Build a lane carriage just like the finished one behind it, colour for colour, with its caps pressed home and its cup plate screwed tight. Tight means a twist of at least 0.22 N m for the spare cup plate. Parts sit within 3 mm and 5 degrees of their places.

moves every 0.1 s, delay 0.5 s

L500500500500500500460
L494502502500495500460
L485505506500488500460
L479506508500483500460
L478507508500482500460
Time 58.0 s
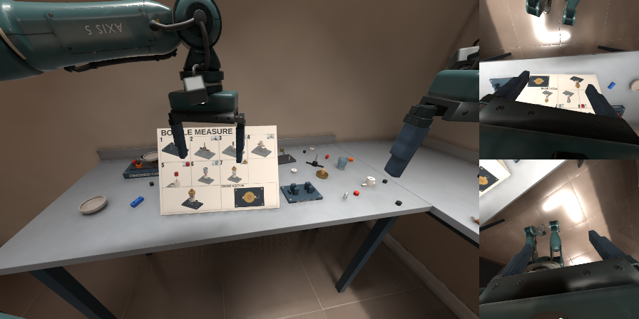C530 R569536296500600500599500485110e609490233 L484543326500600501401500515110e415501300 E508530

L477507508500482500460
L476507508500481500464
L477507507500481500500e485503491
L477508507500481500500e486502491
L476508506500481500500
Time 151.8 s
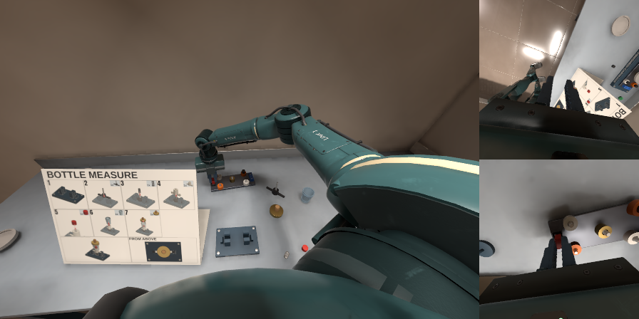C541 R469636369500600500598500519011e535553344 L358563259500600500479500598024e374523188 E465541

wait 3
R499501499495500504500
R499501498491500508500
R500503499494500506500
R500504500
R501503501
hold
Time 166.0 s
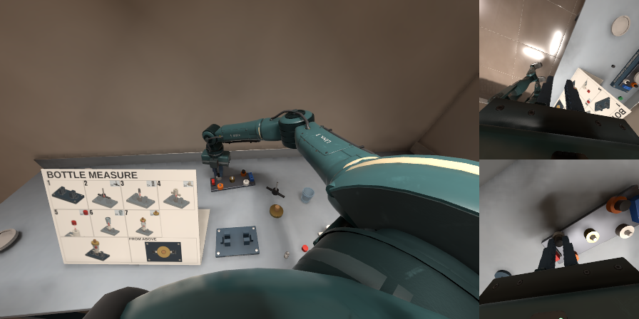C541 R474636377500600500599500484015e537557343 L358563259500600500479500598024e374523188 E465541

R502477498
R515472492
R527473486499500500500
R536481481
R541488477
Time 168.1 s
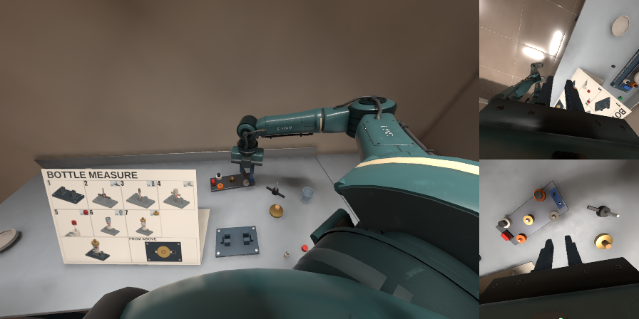C541 R506619360500600500599500484024e575546337 L358563259500600500479500598024e374523188 E465541

B506512435
B507513429
B508513426
B508513425
B507514425
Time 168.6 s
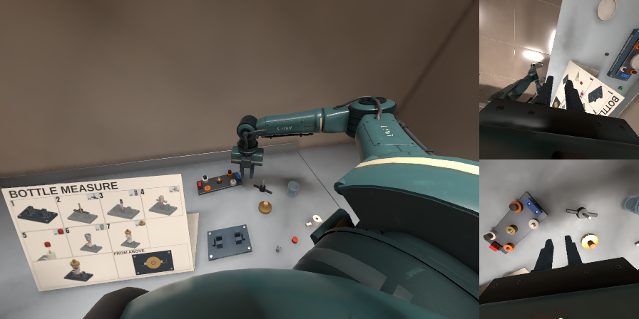C541 R506619360500600500599500484024e573546339 L358563259500600500479500598024e376523185 E465541

B507513428
B507512432
B506511438
B505510445
B504508455
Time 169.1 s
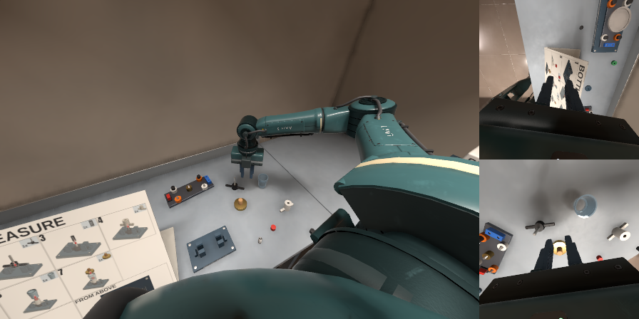C541 R506620360500600500599500484024e573546339 L358563259500600500479500598024e376523184 E465541

B503506466
B502504477
B501502488
hold
hold
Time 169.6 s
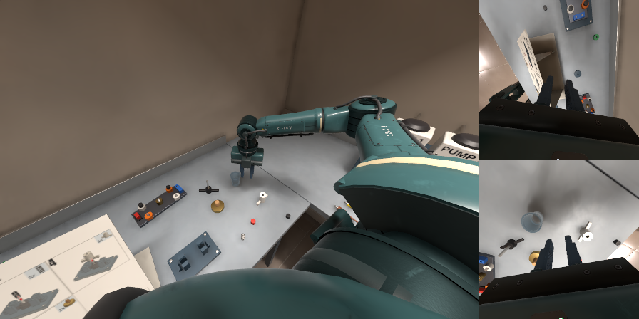C541 R506620360500600500599500484024e574546339 L358563259500600500479500598024e376523186 E465541

hold
hold
E503500
E520500
E549500
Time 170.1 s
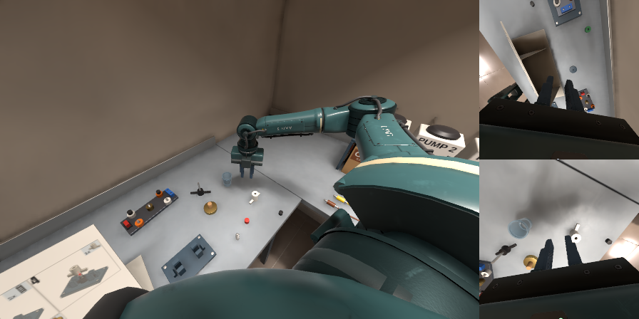C541 R506619360500600500599500484024e575546337 L358563259500600500479500598024e374523188 E465541

E583500
E611500
E627500
E626500
E610500
E580500
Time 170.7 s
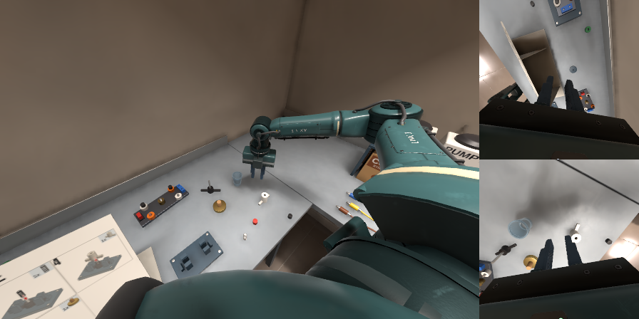C541 R516619359500600500597500477024e584546331 L361563270500600500487500599024e371523198 E470541

hold
hold
hold
hold
hold
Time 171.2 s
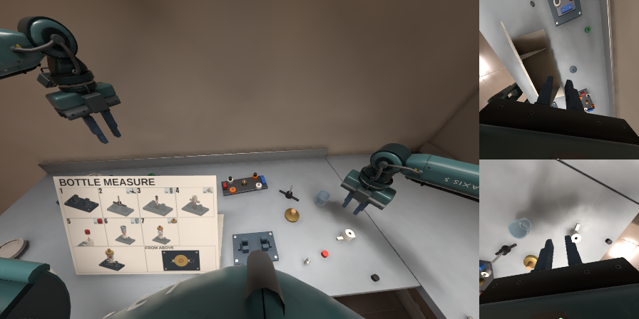C541 R593619318500600500560500420024e628546254 L417563348500600500553500585024e379523286 E509541

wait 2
R500503488500500500508
R500506474
R501508462
R501510455
R500512452
